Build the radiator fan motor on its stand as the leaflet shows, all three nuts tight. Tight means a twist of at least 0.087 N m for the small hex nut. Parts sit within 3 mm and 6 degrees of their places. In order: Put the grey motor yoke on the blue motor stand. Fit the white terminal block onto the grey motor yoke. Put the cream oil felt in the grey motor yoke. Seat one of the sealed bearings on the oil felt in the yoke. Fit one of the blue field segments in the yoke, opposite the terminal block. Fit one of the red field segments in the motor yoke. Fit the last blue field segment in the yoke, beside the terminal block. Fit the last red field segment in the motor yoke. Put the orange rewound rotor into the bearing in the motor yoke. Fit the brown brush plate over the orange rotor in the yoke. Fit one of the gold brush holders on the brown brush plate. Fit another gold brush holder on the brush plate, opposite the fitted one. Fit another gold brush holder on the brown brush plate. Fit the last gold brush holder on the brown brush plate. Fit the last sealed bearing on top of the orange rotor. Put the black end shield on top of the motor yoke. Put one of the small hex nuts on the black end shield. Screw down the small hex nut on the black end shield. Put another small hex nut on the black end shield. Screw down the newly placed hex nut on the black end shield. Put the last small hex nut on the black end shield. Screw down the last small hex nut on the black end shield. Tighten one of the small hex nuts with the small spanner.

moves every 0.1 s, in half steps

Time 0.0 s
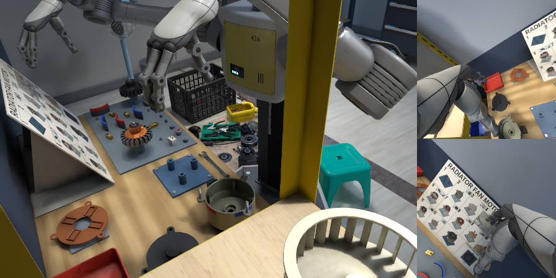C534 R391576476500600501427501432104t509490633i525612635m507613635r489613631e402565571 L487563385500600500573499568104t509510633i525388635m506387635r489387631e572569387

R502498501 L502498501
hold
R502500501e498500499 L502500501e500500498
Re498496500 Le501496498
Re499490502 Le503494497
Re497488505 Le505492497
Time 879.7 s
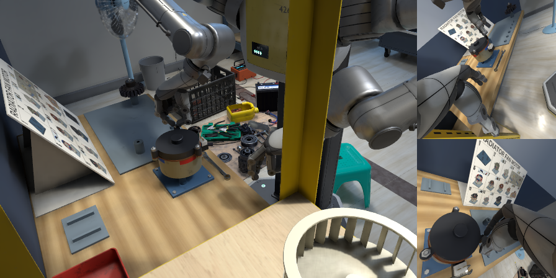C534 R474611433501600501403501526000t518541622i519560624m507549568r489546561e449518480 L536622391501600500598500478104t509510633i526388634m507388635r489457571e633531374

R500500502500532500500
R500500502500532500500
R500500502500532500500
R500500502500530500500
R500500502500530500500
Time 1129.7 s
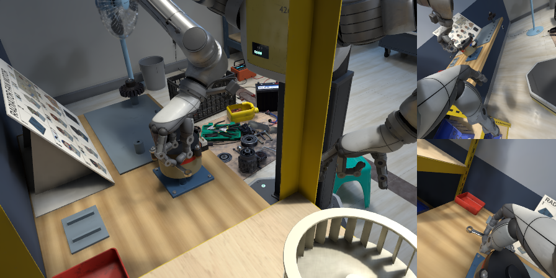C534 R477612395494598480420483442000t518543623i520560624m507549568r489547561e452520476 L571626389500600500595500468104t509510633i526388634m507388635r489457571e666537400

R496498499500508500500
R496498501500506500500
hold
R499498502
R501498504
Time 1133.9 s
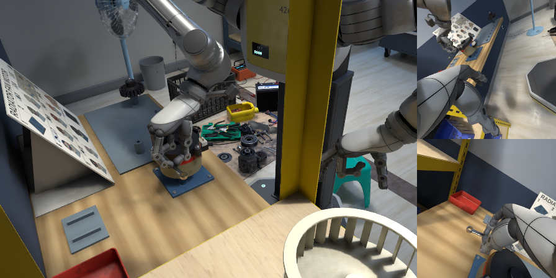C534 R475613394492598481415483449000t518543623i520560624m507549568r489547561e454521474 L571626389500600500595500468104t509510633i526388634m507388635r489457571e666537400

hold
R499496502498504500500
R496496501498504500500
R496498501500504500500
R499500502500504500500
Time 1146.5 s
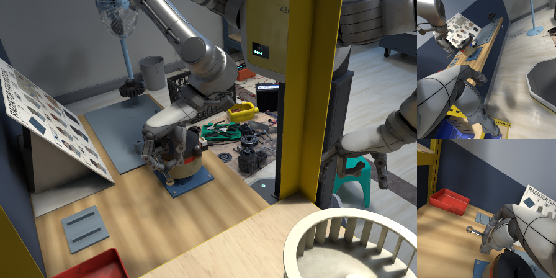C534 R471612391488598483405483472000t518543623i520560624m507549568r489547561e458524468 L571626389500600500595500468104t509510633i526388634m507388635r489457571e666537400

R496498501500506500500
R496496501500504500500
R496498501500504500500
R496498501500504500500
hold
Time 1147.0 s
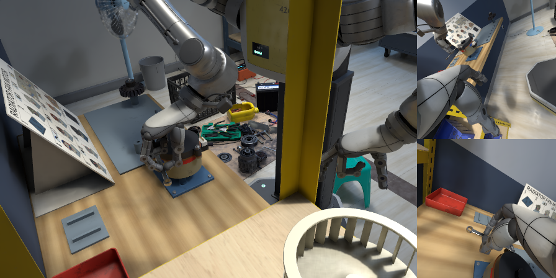C534 R470612391487598484404483476000t518543623i520560624m507549568r489547561e459525468 L571626389500600500595500468104t509510633i526388634m507388635r489457571e666537400

hold
hold
hold
hold
hold
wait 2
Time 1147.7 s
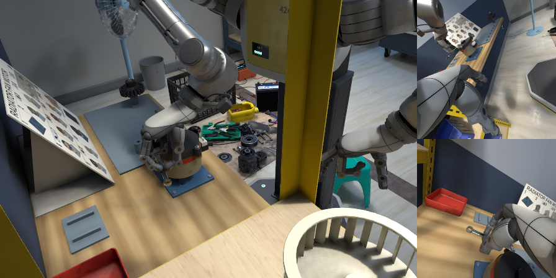C534 R470612391487598484404483476000t518543623i520560624m507549568r489547561e459525468 L571626389500600500595500468104t509510633i526388634m507388635r489457571e666537400

hold
hold
hold
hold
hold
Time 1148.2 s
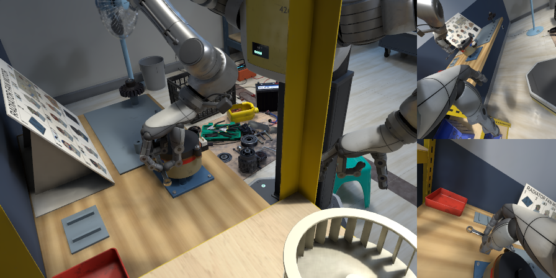C534 R470612391487598484404483476000t518543623i520560624m507549568r489547561e459525468 L571626389500600500595500468104t509510633i526388634m507388635r489457571e666537400

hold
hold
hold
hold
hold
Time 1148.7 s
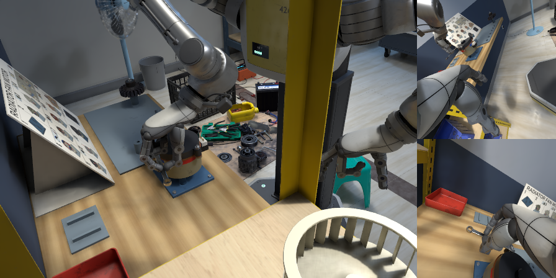C534 R470612391487598484404483476000t518543623i520560624m507549568r489547561e459525468 L571626389500600500595500468104t509510633i526388634m507388635r489457571e666537400

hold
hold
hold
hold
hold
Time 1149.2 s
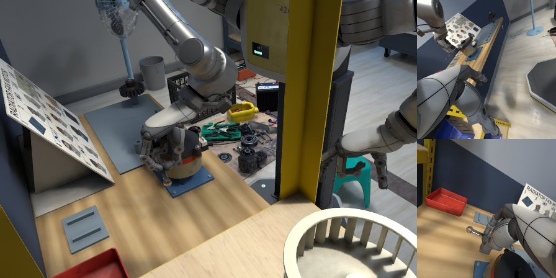C534 R470612391487598484404483476000t518543623i520560624m507549568r489547561e459525468 L571626389500600500595500468104t509510633i526388634m507388635r489457571e666537400

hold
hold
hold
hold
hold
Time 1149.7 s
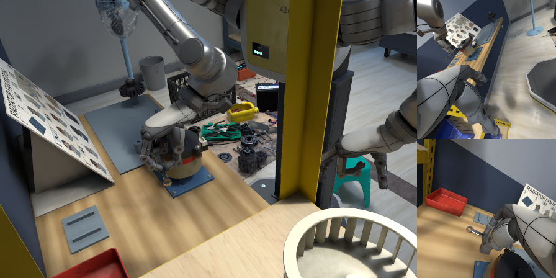C534 R470612391487598484404483476000t518543623i520560624m507549568r489547561e459525468 L571626389500600500595500468104t509510633i526388634m507388635r489457571e666537400

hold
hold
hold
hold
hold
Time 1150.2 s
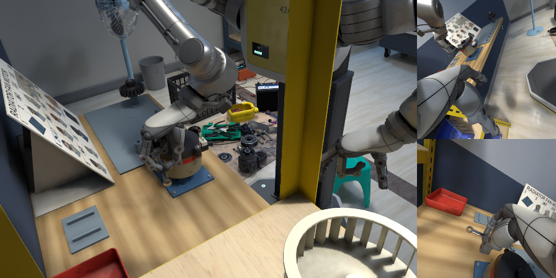C534 R470612391487598484404483476000t518543623i520560624m507549568r489547561e459525468 L571626389500600500595500468104t509510633i526388634m507388635r489457571e666537400

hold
R503498503500496500500
R505498505500492500500
R506498507500492500500
R504498507500492500500
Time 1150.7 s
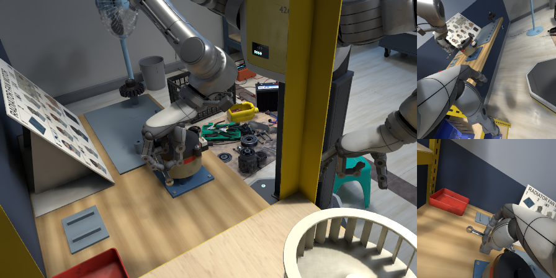C534 R471612391488598483405483472000t518543623i520560624m507549568r489547561e458524468 L571626389500600500595500468104t509510633i526388634m507388635r489457571e666537400

R503498505500494500500
R505498505500496500500
hold
R502496501
R502496500
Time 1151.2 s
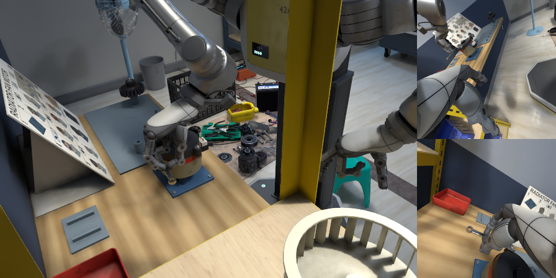C534 R472612391488598483407483469000t518543623i520560624m507549568r489547561e458523469 L571626389500600500595500468104t509510633i526388634m507388635r489457571e666537400

hold
R502498501
R504498499
R504498499
R504498499
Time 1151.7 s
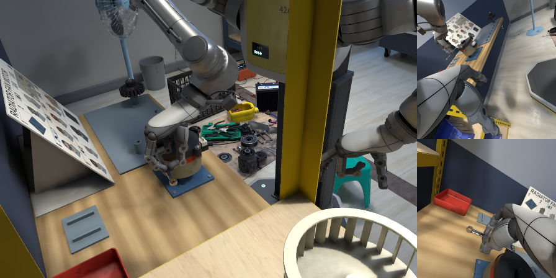C534 R472612391488598483407483469000t518543623i520560624m507549568r489547561e458524468 L571626389500600500595500468104t509510633i526388634m507388635r489457571e666537400

R504498499
R506498499
R506498499
R504496499
R502496500
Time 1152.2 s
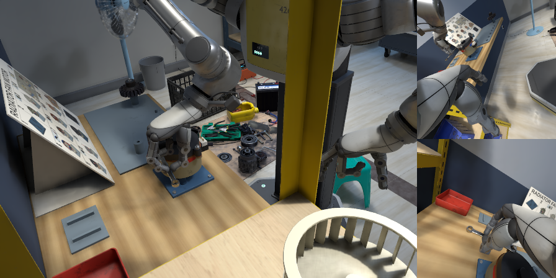C534 R474612389488598483406483469000t518543623i520560624m507549568r489547561e459524467 L571626389500600500595500468104t509510633i526388634m507388635r489457571e666537400

R500498502498498500500
hold
hold
R500484502
R502468501
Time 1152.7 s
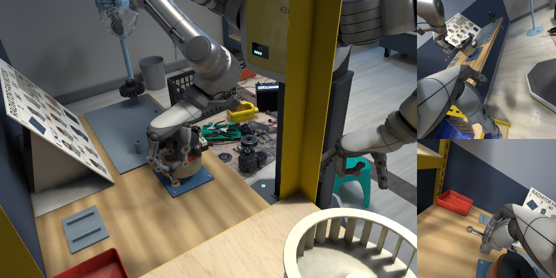C534 R474611389488598482407483468000t518543623i520560624m507549568r489547561e459523468 L571626389500600500595500468104t509510633i526388634m507388635r489457571e666537400

R502464501
R502470500
R500480500500496500500
R503488503500490500500
R506492509500484500500
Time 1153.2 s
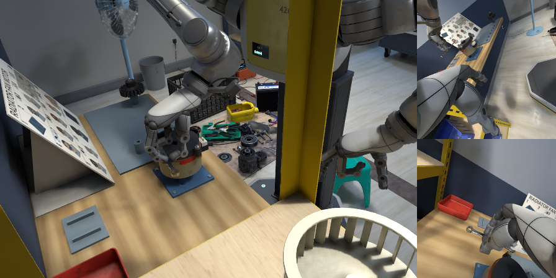C534 R474605389489598482408483465000t518543623i520560624m507549568r489547561e459520470 L571626389500600501595500468104t509510633i526388634m507388635r489457571e666537400

R507494513500480500500
R513496517500476498500
R518498524500476498500
R522498530500476500500
R527498532500474500500
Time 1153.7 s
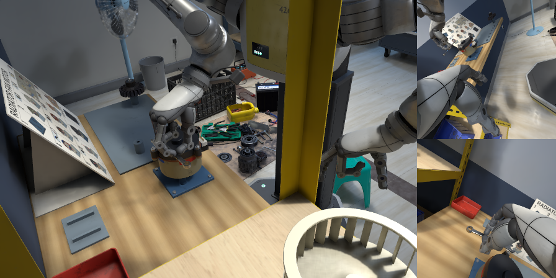C534 R479604393493598480418483446000t518543623i520560624m507549568r489547561e454517476 L571626389500600501595500468104t509510633i526388634m507388635r489457571e666537400

R530496536500474500500
R531496542500474500500
R532498544500472500500
R532498544501472498500
R531498542501472498500
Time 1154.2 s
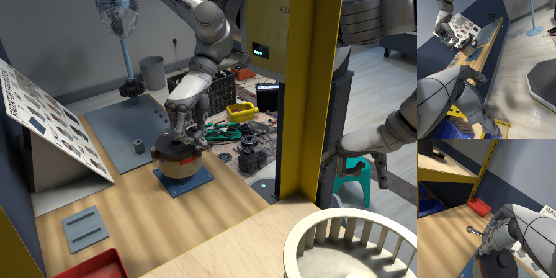C534 R488604404499598479435483426000t518543623i520560624m507549568r489547561e450513483 L571626389500600501595500468104t509510633i526388634m507388635r489457571e666537400

R530498538500472500500
R528498536500472500500
R526498537500472500500
R520498538500470500500e483492529
R517498541501470498500e482492533
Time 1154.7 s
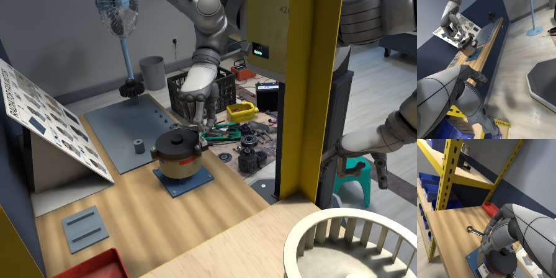C534 R495604413504598479457483411000t518543623i520560624m507549568r489547561e445511490 L571626389500600501595500468104t509510633i526388634m507388635r489457571e666537400

R513498544501472498500e477496539
R510500549500472498500e476500543
R507498552500472498500
R505496552500472500500
R502496551500472500500
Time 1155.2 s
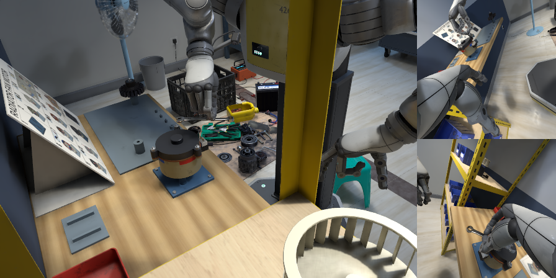C534 R498604426510598481483483403000t518543623i520560624m507549568r489547561e438510502 L571626389500600501595500468104t509510633i526388634m507388635r489457571e666537400

R502498549501472498500
R499500546501474498500
R498500542500474500500
R499498535500474500500
R500500531501476498500
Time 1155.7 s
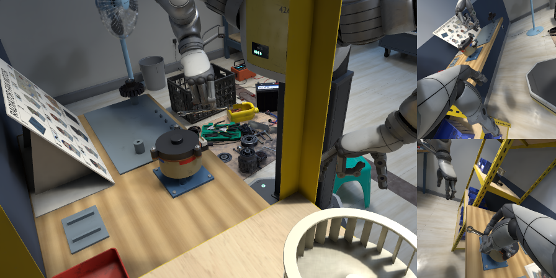C534 R498604438514598484508483402000t518543623i520560624m507549568r489547561e434508516 L571626389500600500595500468104t509510633i526388634m507388635r489457571e666537400

R498498525501478498500
R497498519500478500500
R497500513500482500500
R498506507500488500500
R497512503
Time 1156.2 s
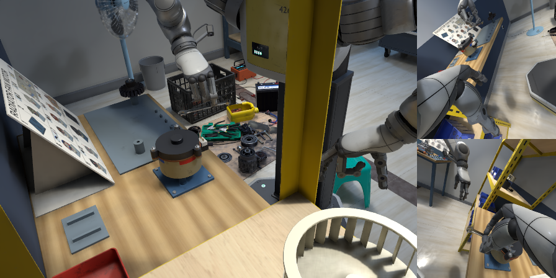C534 R498604442517598487525483405000t518543623i520560624m507549568r489547561e436504519 L571626389500600500595500468104t509510633i526388634m507388635r489457571e666537400

R497518503
R497522503
R497522503
R499518502
R499514502500500500500
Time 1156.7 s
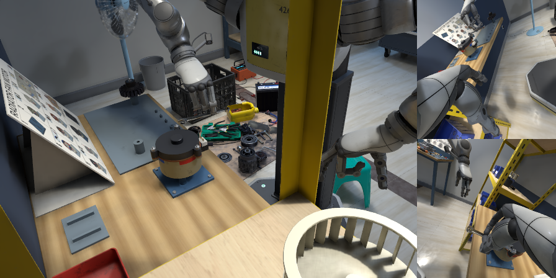C534 R497610442517598487526483405000t518543623i520560624m507549568r489547561e432510518 L571626389500600500595500468104t509510633i526388634m507388635r489457571e666537400

hold
hold
hold
R501500504
hold
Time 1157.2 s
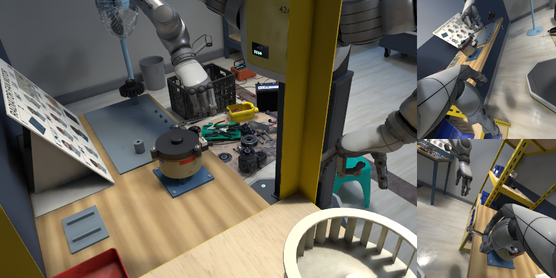C534 R497611442518598488526483405000t518543623i520560624m507549568r489547561e432511517 L571626389500600500595500468104t509510633i526388634m507388635r489457571e666537400

R500498502
hold
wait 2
R500500502
hold
R500502502498502500500
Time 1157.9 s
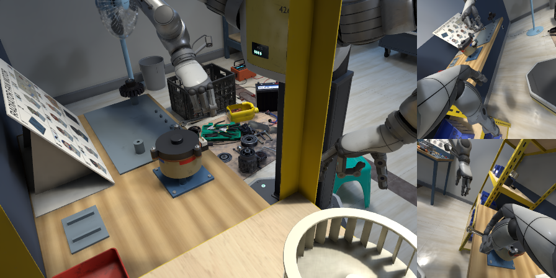C534 R497611442517598487525483405000t518543623i520560624m507549568r489547561e432512517 L571626389500600500595500468104t509510633i526388634m507388635r489457571e666537400

R500502502498504500500
R499502502498504500500
hold
R500500502500502500500
R500500502
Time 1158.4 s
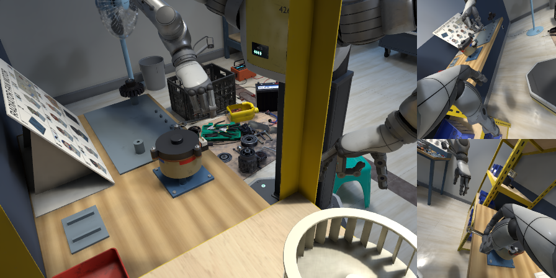C534 R497612441517598486523483404000t518543623i520560624m507549568r489547561e430514517 L571626389500600500595500468104t509510633i526388634m507388635r489457571e666537400

hold
hold
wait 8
R498500500
hold
R498498500
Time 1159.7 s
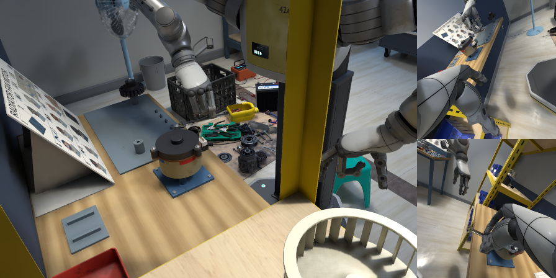C534 R497612441517598486523483404000t518543623i520560624m507549568r489547561e430515517 L571626389500600500595500468104t509510633i526388634m507388635r489457571e666537400

R498498500
R497498503
R497498503
R498498500
hold
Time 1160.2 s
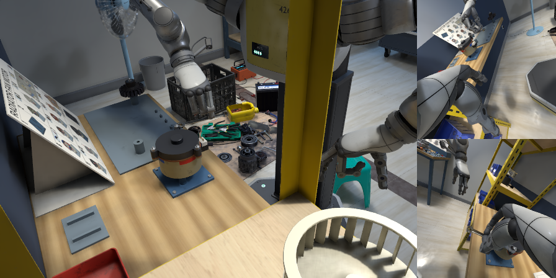C534 R496612441517598486523483404000t518543623i520560624m507549568r489547561e430514517 L571626389500600500595500468104t509510633i526388634m507388635r489457571e666537400

R498500500
hold
R498498500
R498498500
hold
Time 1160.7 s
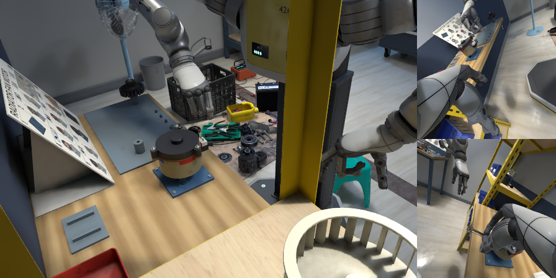C534 R495612440517598486523483404000t518543623i520560624m507549568r489547561e430514517 L571626389500600500595500468104t509510633i526388634m507388635r489457571e666537400

R498498500
R496498501
hold
R498498500
hold
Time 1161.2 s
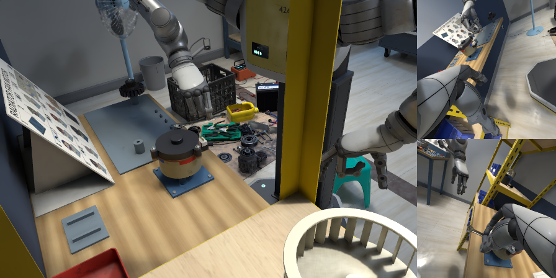C534 R495612440517598486523483404000t518543623i520560624m507549568r489547561e430513517 L571626389500600500595500468104t509510633i526388634m507388635r489457571e666537400

hold
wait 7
R500498502500502500500
R500498500500504500500
hold
R500500502500504500500
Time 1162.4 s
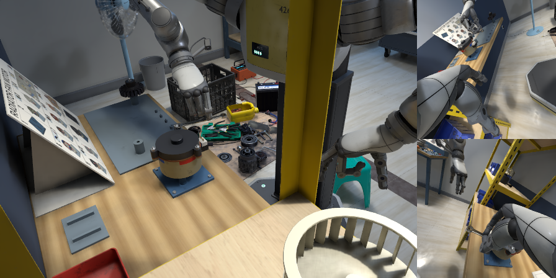C534 R495612439517598486521483404000t518543623i520560624m507549568r489547561e430514517 L571626389500600500595500468104t509510633i526388634m507388635r489457571e666537400

R500500502
R500500500498504500500
R500498500
R499498502500502500500
hold
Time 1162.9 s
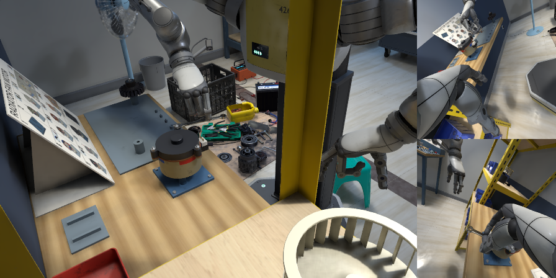C534 R494612439516598486518483403000t518543623i520560624m507549568r489547561e429516517 L571626389500600500595500468104t509510633i526388634m507388635r489457571e666537400

hold
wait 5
R500498502500502500500
R502498500500506500500e500502494
R501498498498506500500e500506492
R501498498498506500500
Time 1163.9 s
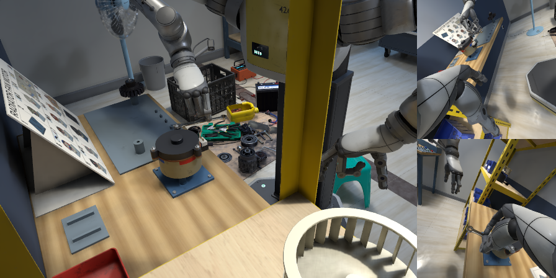C534 R495612438516598484515482403000t518543623i520560624m507549568r489547561e429516516 L571626389500600500595500468104t509510633i526388634m507388635r489457571e666537400

R501498498500508500500
R501500498500508500500
R501498498500508500500
R501498498500508500500
R501498496500508500500
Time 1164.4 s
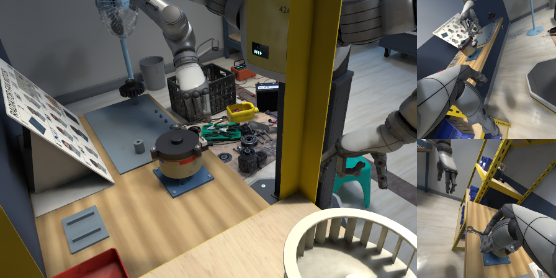C534 R495612437515598484507483402000t518543623i520560624m507549568r489547561e429518515 L571626389500600500595500468104t509510633i526388634m507388635r489457571e666537400

R501498496500506500500
R501498498500504500500
hold
R500498502498502500500
hold
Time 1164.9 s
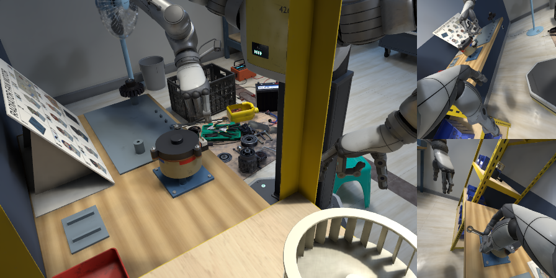C534 R495612436514598483504482402000t518543623i520560624m507549568r489547561e429519514 L571626389500600500595500468104t509510633i526388634m507388635r489457571e666537400

R500498502500500500500
hold
hold
hold
R500500502500502500500
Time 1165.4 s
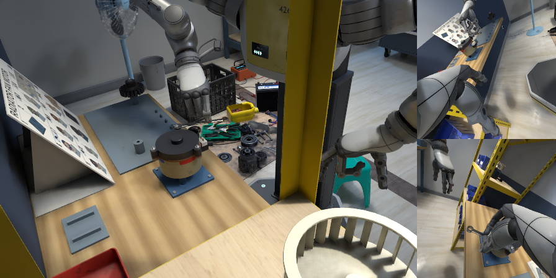C534 R495612436514598483504482402000t518543623i520560624m507549568r489547561e429519514 L571626389500600500595500468104t509510633i526388634m507388635r489457571e666537400

R500500500500504500500
R500498500500504500500
R502498500498504500500
R502498500498504500500
R502498500500504500500
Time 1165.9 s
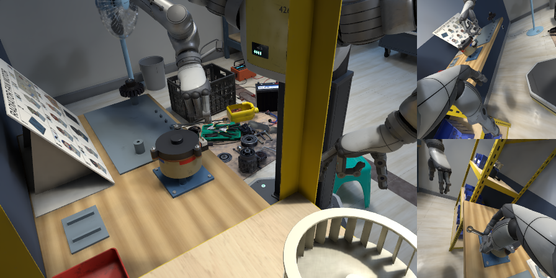C534 R495612435514597482500482402000t518543623i520560624m507549568r489547561e428520513 L571626389500600500595500468104t509510633i526388634m507388635r489457571e666537400

R502500500500506500500
R502500500
R502498500500502500500
hold
hold
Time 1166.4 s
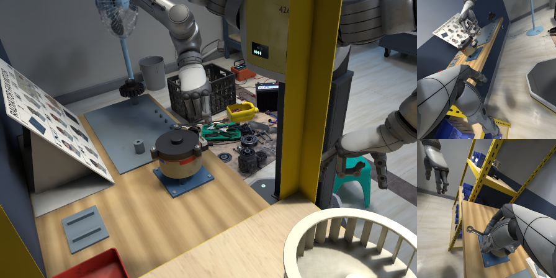C534 R495612434513597482497482402000t518543623i520560624m507549568r489547561e428521511 L571626389500600500595500468104t509510633i526388634m507388635r489457571e666537400

hold
hold
hold
hold
hold
hold
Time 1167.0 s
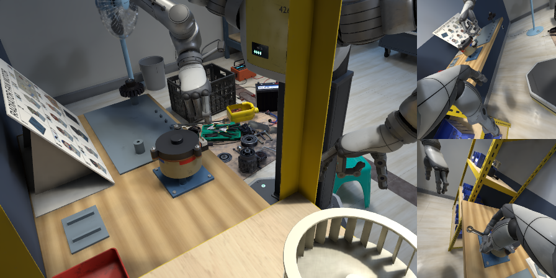C534 R495612434513597482497482402000t518543623i520560624m507549568r489547561e428521511 L571626389500600500595500468104t509510633i526388634m507388635r489457571e666537400

hold
hold
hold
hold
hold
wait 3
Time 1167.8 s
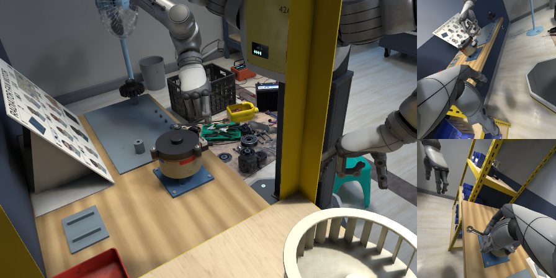C534 R495612434513597482497482402000t518543623i520560624m507549568r489547561e428521511 L571626389500600500595500468104t509510633i526388634m507388635r489457571e666537400

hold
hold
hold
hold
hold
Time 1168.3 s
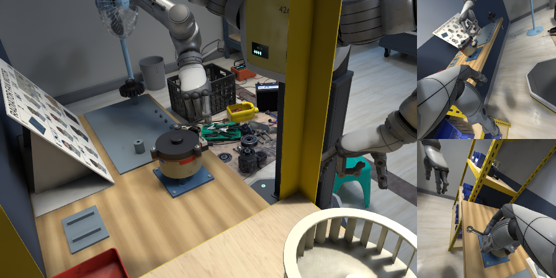C534 R495612434513597482497482402000t518543623i520560624m507549568r489547561e428521511 L571626389500600500595500468104t509510633i526388634m507388635r489457571e666537400

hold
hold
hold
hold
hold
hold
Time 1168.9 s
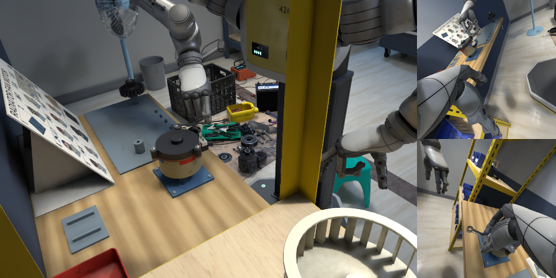C534 R495612434513597482497482402000t518543623i520560624m507549568r489547561e428521511 L571626389500600500595500468104t509510633i526388634m507388635r489457571e666537400

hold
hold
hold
R502498501500502500500
R502498500500504500500
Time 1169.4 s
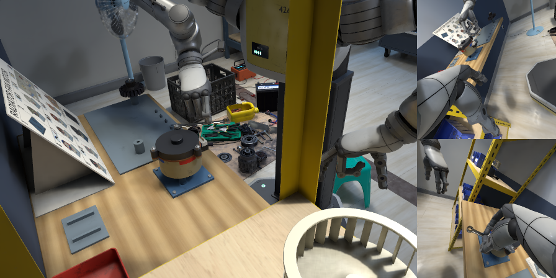C534 R495612434513597482496482402000t518543623i520560624m507549568r489547561e428521511 L571626389500600500595500468104t509510633i526388634m507388635r489457571e666537400

R502500500500506500500
R502500500
R502498500500504500500
R502498500500506500500
R502498500
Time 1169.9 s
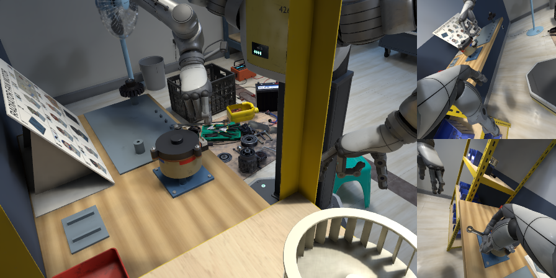C534 R495612433512598482492483402000t518543623i520560624m507549568r489547561e429522509 L571626389500600500595500468104t509510633i526388634m507388635r489457571e666537400

R502498500500502502500
hold
R500498500498502500500
hold
R500500502500500500500
